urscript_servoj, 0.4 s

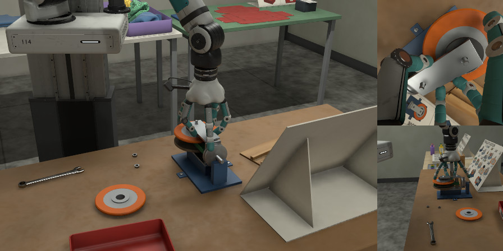R joints -56 45 98 0 36 -57, 372 458 119, 0 1 -100, -39 92 0, 44, tips 0 -31 146, 92 -30 144, 17 24 146, -17 25 146, -98 -32 141. Torso joints 861. Camera 1439 381 664, -89 3 -45, 3 100 1
servoj([-0.9698, 0.7796, 1.7187, 0.0047, 0.6351, -1.0017])
rq_move(184)
set_thumb([0.000, -0.031, 0.146])
set_index([0.092, -0.030, 0.144])
set_middle([0.017, 0.024, 0.146])
set_ring([-0.017, 0.025, 0.146])
set_little([-0.098, -0.032, 0.141])
set_torso([0.861])

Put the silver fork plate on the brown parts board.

servoj([-0.9692, 0.7602, 1.7222, 0.0048, 0.6513, -1.0023])
rq_move(208)
set_thumb([0.000, -0.019, 0.141])
set_index([0.089, -0.029, 0.146])
set_middle([0.014, 0.015, 0.142])
set_ring([-0.013, 0.016, 0.142])
set_little([-0.099, -0.032, 0.140])
